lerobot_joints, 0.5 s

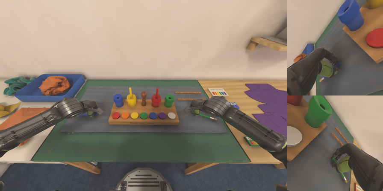R joints 30 61 -37 126 34 -85 44, 439 -309 42, -1 -21 -98, 100 0 -1, 6, tips 15 36 124, 24 57 125, 6 58 125, -10 42 59, -21 41 54. L joints 39 67 -49 127 36 -80 50, 434 307 38, -1 20 -98, -100 1 1, 8, tips 15 -35 124, 24 -58 125, 6 -58 125, -10 -42 56, -22 -42 51. Torso joints 360. Base. Head 0 45. Camera 103 0 531, 71 0 -71, 0 -100 0
{"right_j1.pos": 30.2, "right_j2.pos": 61.4, "right_j3.pos": -36.6, "right_j4.pos": 126.2, "right_j5.pos": 34.0, "right_j6.pos": -84.9, "right_j7.pos": 43.6, "right_grip.pos": 6, "right_thumb_x.pos": 14.9, "right_thumb_y.pos": 36.3, "right_thumb_z.pos": 123.8, "right_index_x.pos": 23.5, "right_index_y.pos": 56.8, "right_index_z.pos": 124.8, "right_middle_x.pos": 6.2, "right_middle_y.pos": 57.7, "right_middle_z.pos": 124.7, "right_ring_x.pos": -9.7, "right_ring_y.pos": 41.9, "right_ring_z.pos": 59.5, "right_little_x.pos": -21.4, "right_little_y.pos": 40.5, "right_little_z.pos": 53.9, "left_j1.pos": 38.7, "left_j2.pos": 66.7, "left_j3.pos": -49.1, "left_j4.pos": 127.0, "left_j5.pos": 35.6, "left_j6.pos": -79.8, "left_j7.pos": 50.2, "left_grip.pos": 8, "left_thumb_x.pos": 15.2, "left_thumb_y.pos": -35.5, "left_thumb_z.pos": 124.1, "left_index_x.pos": 23.7, "left_index_y.pos": -58.3, "left_index_z.pos": 125.4, "left_middle_x.pos": 6.3, "left_middle_y.pos": -58.1, "left_middle_z.pos": 125.0, "left_ring_x.pos": -10.5, "left_ring_y.pos": -42.4, "left_ring_z.pos": 56.1, "left_little_x.pos": -22.1, "left_little_y.pos": -41.8, "left_little_z.pos": 50.9, "t1.pos": 359.7, "forward.pos": 0.0, "left.pos": 0.0, "turn_left.pos": 0.0, "pan.pos": 0.0, "tilt.pos": 45.0}

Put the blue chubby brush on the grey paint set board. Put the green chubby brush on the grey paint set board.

{"right_j1.pos": 28.3, "right_j2.pos": 60.9, "right_j3.pos": -37.6, "right_j4.pos": 125.4, "right_j5.pos": 31.0, "right_j6.pos": -82.9, "right_j7.pos": 44.3, "right_grip.pos": 2, "right_thumb_x.pos": 14.7, "right_thumb_y.pos": 38.6, "right_thumb_z.pos": 123.5, "right_index_x.pos": 23.5, "right_index_y.pos": 55.3, "right_index_z.pos": 124.3, "right_middle_x.pos": 6.4, "right_middle_y.pos": 55.4, "right_middle_z.pos": 124.0, "right_ring_x.pos": -9.8, "right_ring_y.pos": 42.0, "right_ring_z.pos": 59.5, "right_little_x.pos": -21.0, "right_little_y.pos": 40.5, "right_little_z.pos": 54.0, "left_j1.pos": 37.1, "left_j2.pos": 66.1, "left_j3.pos": -50.0, "left_j4.pos": 126.2, "left_j5.pos": 33.3, "left_j6.pos": -78.6, "left_j7.pos": 50.7, "left_grip.pos": 0, "left_thumb_x.pos": 15.2, "left_thumb_y.pos": -44.3, "left_thumb_z.pos": 121.1, "left_index_x.pos": 23.0, "left_index_y.pos": -54.5, "left_index_z.pos": 124.2, "left_middle_x.pos": 6.1, "left_middle_y.pos": -54.5, "left_middle_z.pos": 123.3, "left_ring_x.pos": -10.7, "left_ring_y.pos": -42.6, "left_ring_z.pos": 55.9, "left_little_x.pos": -21.7, "left_little_y.pos": -41.8, "left_little_z.pos": 50.9, "t1.pos": 359.8, "forward.pos": 0.0, "left.pos": -0.2, "turn_left.pos": 0.0, "pan.pos": 0.0, "tilt.pos": 45.0}
